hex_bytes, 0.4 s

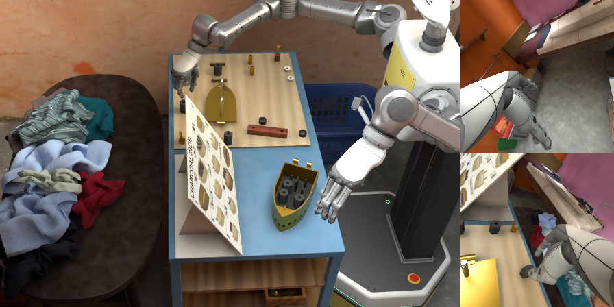R -106 1339 1636, 1 100 0, -69 0 -72, 17, tips 15 27 134, 17 74 136, 7 47 80, -11 43 71. L 271 979 854, 0 100 0, 72 0 70, 104, tips 9 10 133, 25 -112 135, 7 -113 135, -11 -113 131. Base. Camera 1446, 2 71 71, 100 -3 0

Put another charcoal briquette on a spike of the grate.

76981B96080E7F3836D6C800800800800800800800800800800800800800800800800800800000800800800800800800800800800800800800800800800
